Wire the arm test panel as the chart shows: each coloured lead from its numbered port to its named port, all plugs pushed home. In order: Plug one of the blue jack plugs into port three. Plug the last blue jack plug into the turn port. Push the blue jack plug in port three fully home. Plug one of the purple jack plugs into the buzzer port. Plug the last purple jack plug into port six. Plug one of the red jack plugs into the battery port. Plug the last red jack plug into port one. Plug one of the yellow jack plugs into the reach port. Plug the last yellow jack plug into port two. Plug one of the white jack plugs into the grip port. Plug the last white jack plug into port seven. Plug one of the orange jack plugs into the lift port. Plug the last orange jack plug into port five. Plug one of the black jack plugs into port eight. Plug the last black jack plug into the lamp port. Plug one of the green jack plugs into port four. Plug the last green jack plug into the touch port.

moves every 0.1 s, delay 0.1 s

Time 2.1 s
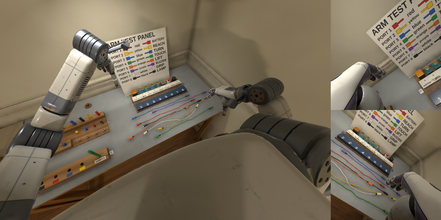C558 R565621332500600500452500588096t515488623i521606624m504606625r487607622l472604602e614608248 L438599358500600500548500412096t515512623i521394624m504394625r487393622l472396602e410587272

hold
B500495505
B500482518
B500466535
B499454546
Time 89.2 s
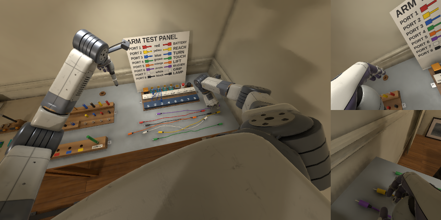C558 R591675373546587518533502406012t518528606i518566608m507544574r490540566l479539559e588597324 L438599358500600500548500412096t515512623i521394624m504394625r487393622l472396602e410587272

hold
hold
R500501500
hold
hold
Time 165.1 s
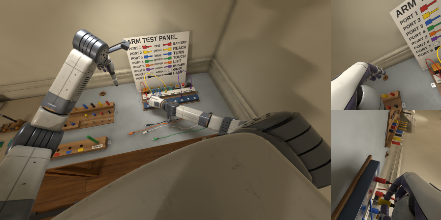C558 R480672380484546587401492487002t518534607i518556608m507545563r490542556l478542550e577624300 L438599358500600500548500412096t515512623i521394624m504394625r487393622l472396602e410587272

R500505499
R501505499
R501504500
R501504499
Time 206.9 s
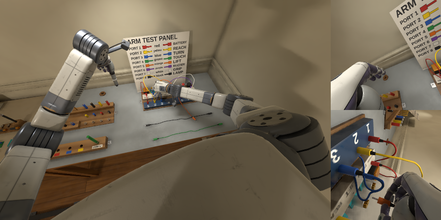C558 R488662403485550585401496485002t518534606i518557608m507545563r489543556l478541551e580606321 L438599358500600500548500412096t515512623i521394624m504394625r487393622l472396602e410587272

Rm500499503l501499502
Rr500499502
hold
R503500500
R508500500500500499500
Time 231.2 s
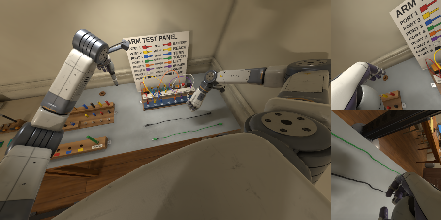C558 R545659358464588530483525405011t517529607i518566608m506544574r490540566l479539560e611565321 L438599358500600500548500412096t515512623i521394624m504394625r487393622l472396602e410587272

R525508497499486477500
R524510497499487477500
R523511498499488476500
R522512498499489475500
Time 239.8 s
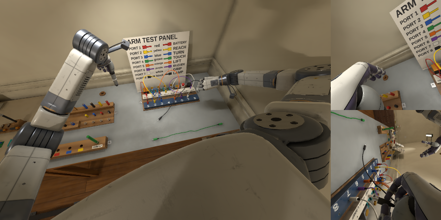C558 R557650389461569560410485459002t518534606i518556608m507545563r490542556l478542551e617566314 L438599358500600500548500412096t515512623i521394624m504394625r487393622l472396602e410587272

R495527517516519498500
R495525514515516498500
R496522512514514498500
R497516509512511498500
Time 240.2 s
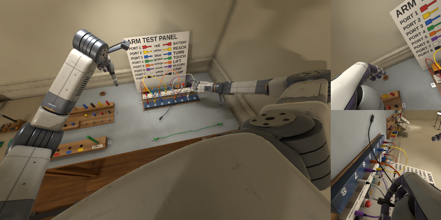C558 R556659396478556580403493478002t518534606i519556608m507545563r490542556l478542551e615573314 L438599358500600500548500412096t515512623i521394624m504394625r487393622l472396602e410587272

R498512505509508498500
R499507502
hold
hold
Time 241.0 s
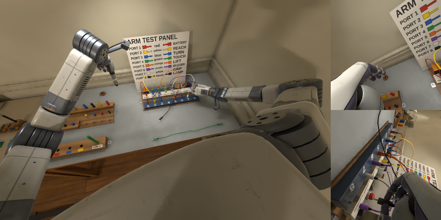C558 R556664398485549586401497485002t518534606i518556608m507545563r490542556l478542551e614579313 L438599358500600500548500412096t515512623i521394624m504394625r487393622l472396602e410587272

R501517499502499500500
R501517499
R501515500501500500500
R500511500
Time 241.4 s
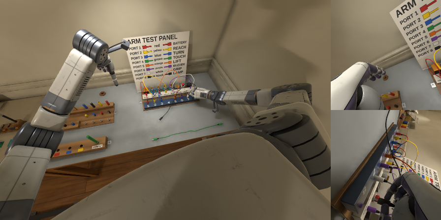C558 R556670398484547587401497484002t518534606i518556608m507545563r490542556l478542551e611584313 L438599358500600500548500412096t515512623i521394624m504394625r487393622l472396602e410587272

R499508500
R500506500
R500505500
R501504500
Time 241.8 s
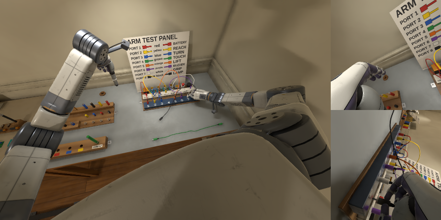C558 R556673398484547587401497484002t518534606i518556608m507545563r490542556l478542551e610586314 L438599358500600500548500412096t515512623i521394624m504394625r487393622l472396602e410587272

R501504499
R501504499
hold
hold
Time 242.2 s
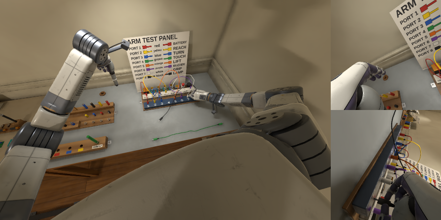C558 R556674398484547587401497484002t518534606i518556608m507545563r490542556l478542551e609587314 L438599358500600500548500412096t515512623i521394624m504394625r487393622l472396602e410587273

R501502500
hold
hold
hold
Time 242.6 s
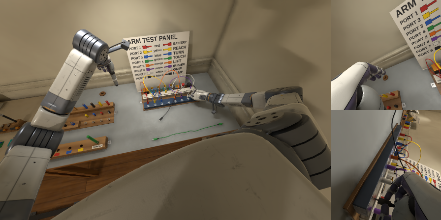C558 R556674398484547587401497484002t518534606i518557608m507545563r490542556l478542551e609587314 L438599358500600500548500412096t515512623i521394624m504394625r487393622l472396602e410587272

R500502499t502508497i502492495m500500501l500500501
R500503500t503515492i503486490m500500502r500500501
R501504500t504522487i505480485m500500501
R501505500i504479484r500501500
R501507500t504522486i505479484m500500499
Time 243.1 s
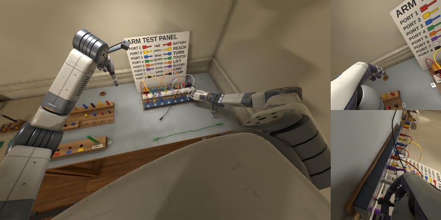C558 R556674398484547587401497484001t518535606i519557608m507545564r490542557l478542551e609588314 L438599358500600500548500412096t515512623i521394624m504394625r487393622l472396602e410587272

R501509500
R501511499
R501512499
R501513499
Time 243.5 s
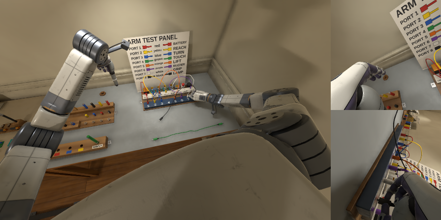C558 R556676398484546587401497484001t517535606i518557608m507545563r490543556l478542551e608590314 L438599358500600500548500412096t515512623i521394624m504394625r487393622l472396602e410587273

R501511499
R501511498
hold
R501509498t504522486l501500499
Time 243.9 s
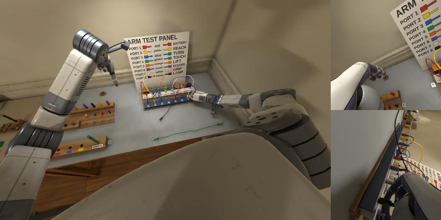C558 R556677399484546588401497484000t517535606i518557608m507545563r490543556l478542551e607590315 L438599358500600500548500412096t515512623i521394624m504394625r487393622l472396602e410587273

R501507498
R501503498
R501501498
R501500498
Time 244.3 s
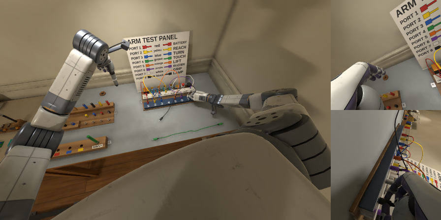C558 R556676398484547587401497484000t517535606i518557608m507545563r490543556l479542551e608589314 L438599358500600500548500412096t515512623i521394624m504394625r487393622l472396602e410587272

hold
hold
R501499494t503517490i504483489
R502498490t501506497i501493497
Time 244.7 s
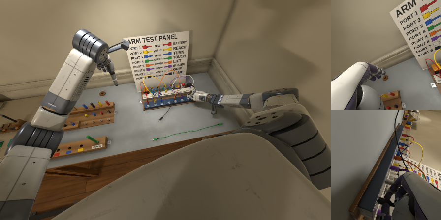C558 R556676397484547587401497484000t517536606i518557609m507545563r490543556l479542551e608589313 L438599358500600500548500412096t515512623i521394624m504394625r487393622l472396602e410587272

R503495484t500499500i500501500
R505491478t500497500i500503499e514484494
R506484475t500494500i499506499m500500501
R505478476t500493501i499508499m500499505r500500503l500499501
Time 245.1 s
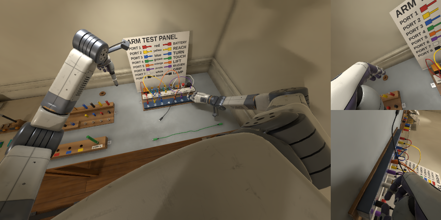C558 R558673390485547587401497484005t517533606i518560609m507545563r490543556l479542551e613583311 L438599358500600500548500412096t515512623i521394624m504394625r487393622l472396602e409587273

R504474477496501503500t500496500m500498507r500498506l500498505
R504471476491502507500m500499507r500499504l500499504
R501472475485504512500m500500505r500497504l500499506
R496474473481505514500t501500500m500501504r500498504
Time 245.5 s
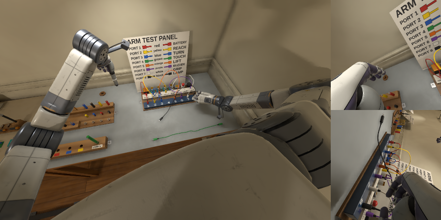C558 R560662380483555582402487488011t517529606i517566608m507543572r490541562l478540556e620570308 L438599358500600500548500412096t515512623i521394624m504394625r487393622l472396602e410587272

R486480474478505515500l501499504
R477485478477504514500
R468492482475504513500r500501501
R465496486475504512500
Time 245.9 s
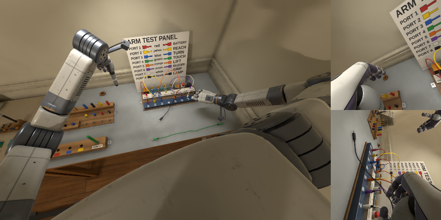C558 R552657370476574562405468502011t518529607i517566608m507544574r490540565l479539559e622563307 L438599358500600500548500412096t515512623i521394624m504394625r487393622l472396602e410587272

R463500489474505511500
R463503491474505509500
R462506492473505508500
R461507493473505507500
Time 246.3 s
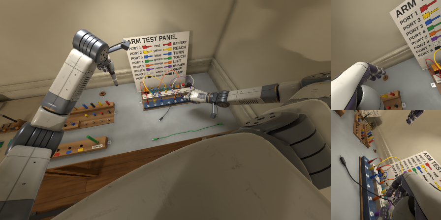C558 R536658365469589535411461521011t518529607i517566608m507544574r490540566l479539560e620568310 L438599358500600500548500412096t515512623i521394624m504394625r487393622l472396602e410587272

R462510493473506505500
R462511494472507504500
R463514494472507503500
R463516494473508502500
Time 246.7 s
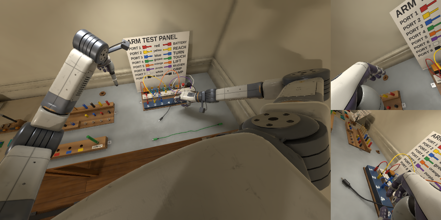C558 R521663360466594503415468542011t518529607i517566608m507544574r490540566l479539560e611571320 L438599358500600500548500412096t515512623i521394624m504394625r487393622l472396602e410587272

R465518494473509500500
R467519495474509499500
R470519496476509498500
R474519496480509497500
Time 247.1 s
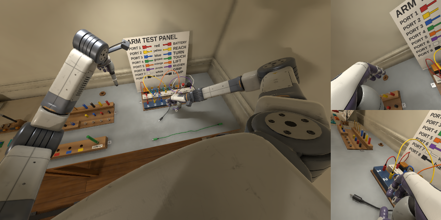C558 R508670357466590474421487560011t518529607i517566608m507544574r490540566l479539560e595572332 L438599358500600500548500412096t515512623i521394624m504394625r487393622l472396602e410587272

R480515497485508497500
R486512497489506498500
R493506498494503499500
R497503499
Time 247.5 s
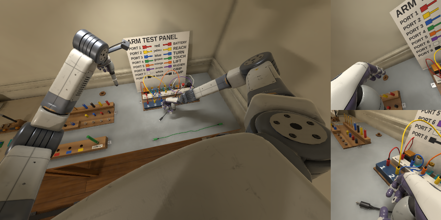C558 R502675355466586462426500567011t518529607i517566608m507544574r490540566l479539560e585572337 L438599358500600500548500412096t515512623i521394624m504394625r487393622l472396602e410587272

hold
R500500500
hold
R498501498
R494504494
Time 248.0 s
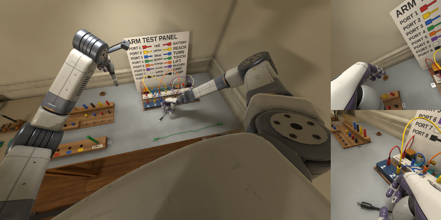C558 R502675355466586462426500567011t518529607i517566608m507544574r490540566l479539560e585572337 L438599358500600500548500412096t515512623i521394624m504394625r487393622l472396602e410587272

R490509490500499500500
R487514485500498500500
R485517485500497500500
R486519485
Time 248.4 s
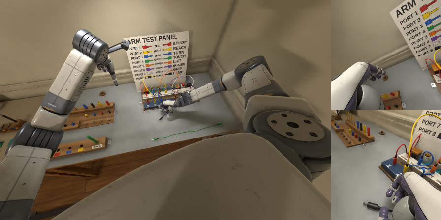C558 R497680350467586461425501566011t518529607i517566608m507544574r490540566l479539560e583578337 L438599358500600500548500412096t515512623i521394624m504394625r487393622l472396602e410587272

R489519489
R494519493
R497516497
R499512499
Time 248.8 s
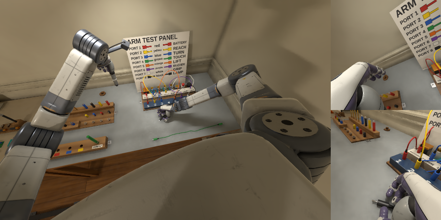C558 R494687347467586461424501565011t518529607i517566608m507544574r490540566l479539560e580585335 L438599358500600500548500412096t515512623i521394624m504394625r487393622l472396602e410587272

R499508500
hold
hold
hold
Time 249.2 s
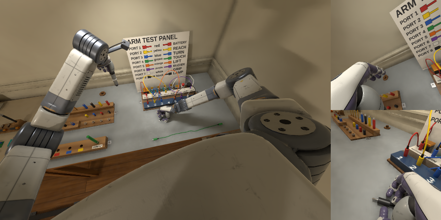C558 R494689347467586461424500565011t518529606i517565607m507544574r490540566l479539560e579586335 L438599358500600500548500412096t515512623i521394624m504394625r487393622l472396602e410587272

Rt500505500i501495500
hold
hold
Ri500495500
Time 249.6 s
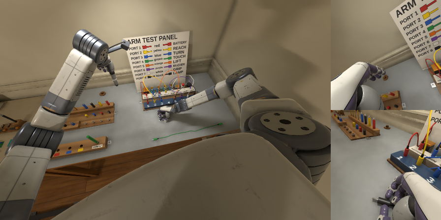C558 R494689347467586461424500565005t518533606i518561608m507544574r490540566l479539560e579586335 L438599358500600500548500412096t515512623i521394624m504394625r487393622l472396602e410587272

R500498500
R500493500i500495500
R501487501502499500500t500501499i501498499
R502481502506497499500t500504498i501496498m500500497r500500498l500500498
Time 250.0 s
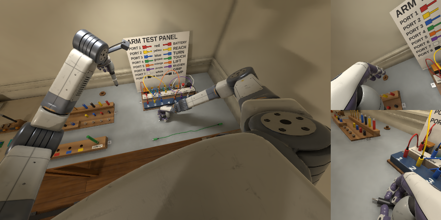C558 R494686347467586462424500565003t518533607i518557608m507544574r490540566l479539560e581585335 L438599358500600500548500412096t515512623i521394624m504394625r487393622l472396602e410587272

R504475503511495497500t500503498i500498498r500500497l500500497
R506470505515494496500t500503499i500497499m500500497
R510465508517493495500m500500497r500500497l500500497
R515461511518492495500m500500497
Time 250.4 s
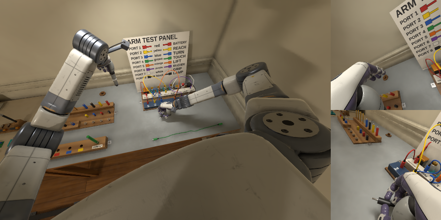C558 R497675349474594476419492558002t518534606i518557608m507544570r491540562l479539556e588578334 L438599358500600500548500412096t515512623i521394624m504394625r487393622l472396602e410587272

R518459515519492494500m500500497r499501498l500501498
R520462517519492494500t500504498i501496498m500500497r499501498
R522465519518492495500m500500497r500501498l501501498
R525467522518492495500r500501498
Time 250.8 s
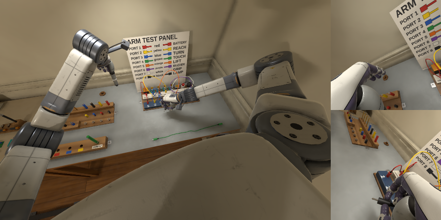C558 R505660357482598500412484546002t517534606i519557608m507544566r490541560l479540554e598566332 L438599358500600500548500412096t515512623i521394624m504394625r487393622l472396602e410587272

R526471525518493495500t500503499i500497499l500501499
R527476528518493495500m500500501
R528480531518492494500
R529484533519492494500i501497498r500500501l500500501
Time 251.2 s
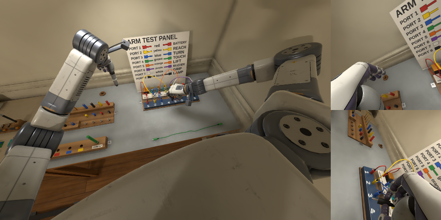C558 R515650369487597523407480532002t517534607i518557608m507544566r490542558l478541553e605558328 L438599358500600500548500412096t515512623i521394624m504394625r487393622l472396602e410587272

R529489535519492495500
R529495535518493495500
R527499536518493495500t501504498i501496498r500500499l501500500
R525502536518493495500m500500499l501500499
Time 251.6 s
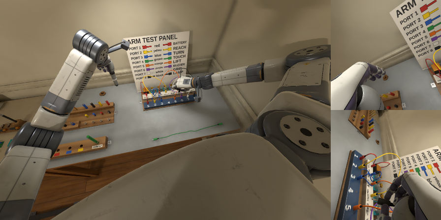C558 R526647384490588546403480517002t517534607i519557608m507544566r490542559l478541554e610560323 L438599358500600500548500412096t515512623i521394624m504394625r487393622l472396602e410587272

R524505534517493495500t501505497i501495497m500501498r500501498l500500498
R522508533517494495500t501506497r500501498
R520511533517494495500i500494497m500501498r500501498l500501498
R517517534517493495500t500506497
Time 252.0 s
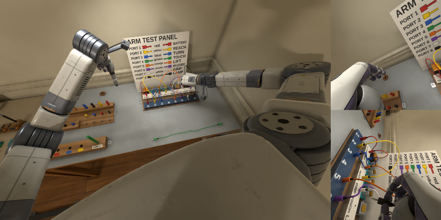C558 R535649398490576564401485503002t518534606i519557608m507545564r490543557l478541552e611571319 L438599358500600500548500412096t515512623i521394624m504394625r487393622l472396602e410587272

R514522536518493495500t500505498e487542496
R509526531519493495500i501495498e482544497
R505524525519493496500t500503499i500497499l500500501e481543495
R502520517516494496500i501496498m500499501r500500501l500499501
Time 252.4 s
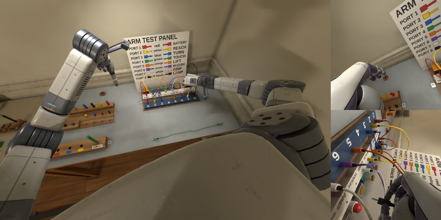C558 R539658411487559580401491490002t517534606i518557608m507545563r490543556l478542551e605587318 L438599358500600500548500412096t515512623i521394624m504394625r487393622l472396602e410587272

R500516511513495496500i501497498m500499502r500499502l501499502
R499509506
R499503503503499499500m500500502
R500500501r500500501l500500501
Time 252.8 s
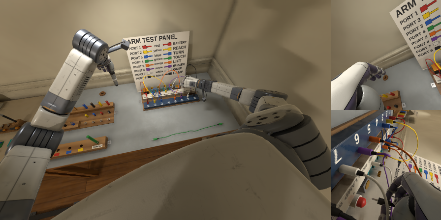C558 R539662415485550585401496485002t517534606i519557608m507544566r490542558l479541553e601594317 L438599358500600500548500412096t515512623i521394624m504394625r487393622l472396602e410587272

hold
hold
R500504501500501502500
R500510501499503504500
